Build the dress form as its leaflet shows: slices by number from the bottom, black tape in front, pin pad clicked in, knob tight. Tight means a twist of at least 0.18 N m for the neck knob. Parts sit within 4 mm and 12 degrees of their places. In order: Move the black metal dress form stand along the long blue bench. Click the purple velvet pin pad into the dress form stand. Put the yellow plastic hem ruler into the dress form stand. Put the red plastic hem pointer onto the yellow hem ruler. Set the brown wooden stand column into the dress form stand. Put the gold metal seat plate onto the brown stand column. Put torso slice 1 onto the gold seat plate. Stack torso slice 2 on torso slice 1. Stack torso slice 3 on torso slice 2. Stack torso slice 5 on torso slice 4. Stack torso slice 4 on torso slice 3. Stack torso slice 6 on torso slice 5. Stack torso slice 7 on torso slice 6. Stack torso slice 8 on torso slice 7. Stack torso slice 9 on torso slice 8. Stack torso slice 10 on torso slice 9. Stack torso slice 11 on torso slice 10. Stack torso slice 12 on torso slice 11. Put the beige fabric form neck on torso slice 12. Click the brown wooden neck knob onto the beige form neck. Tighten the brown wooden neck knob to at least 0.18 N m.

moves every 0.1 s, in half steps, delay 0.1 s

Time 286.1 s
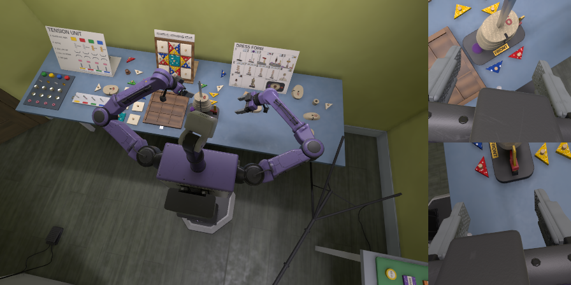C569 R535774414431571516522499598081e610733333 L463744424540585534566499425089e367729373

R639496439500502500500 L622442570493450508500e653412575
R636496438499504498500 L618442569493452508500e659414555
R636496436 L614444567493452508500e664420537
R635496438499504498500 L604448560493458508500e657432521
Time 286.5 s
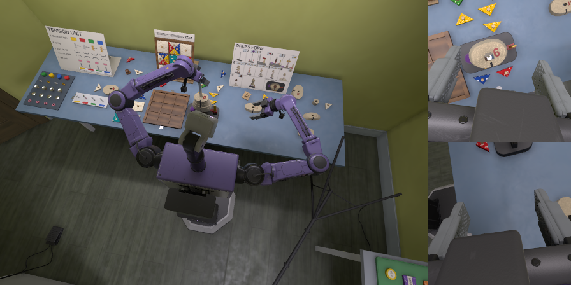C569 R556773405431571517523499597081e615737316 L482735435527589538583499445089e389716386

R633496439 L589456550494464507500e638448509
R620496445498502501500 L560472534497476503500
R600498454498502501500
R565498468 L509494509
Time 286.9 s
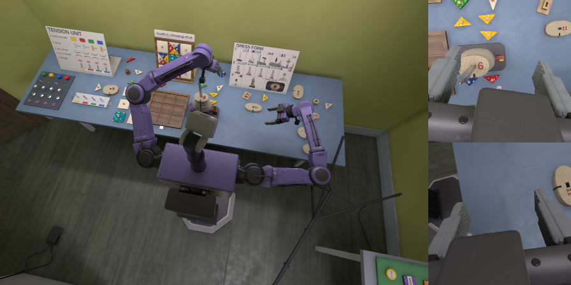C569 R576772396431570518525499597081e616740304 L495729442516591539592501461089e412706389

R534500482
hold
hold
hold
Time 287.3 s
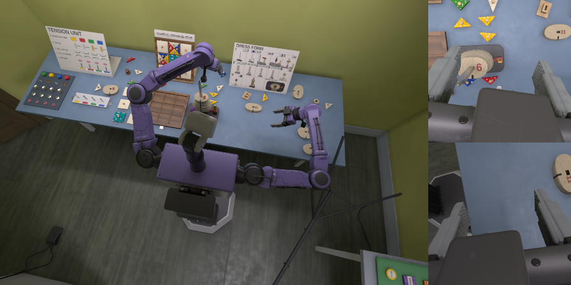C569 R582772393432571518526500597081e616742300 L496728443516591539592500462089e414706389

hold
hold
B500500495
B500500487
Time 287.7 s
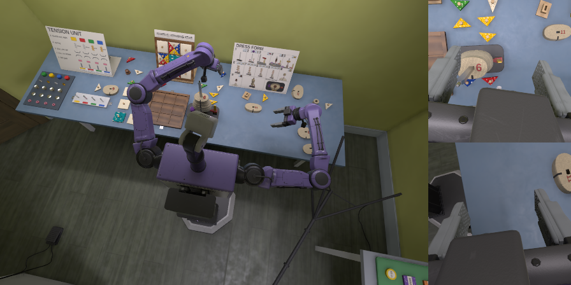C569 R582772393432571518526500597081e616742300 L496728443516591539592500462089e414706389

B500500476
R504500498 B500500466
L504500498 B500500457
R503498496 B500500448
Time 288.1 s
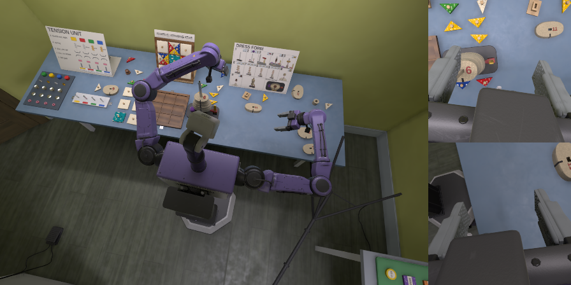C569 R588772386433571523532500595081e615742292 L506728441519591538589500455089e419706393

L502500499 B500500440
R501498497 B500500433
B500500427
B500500421
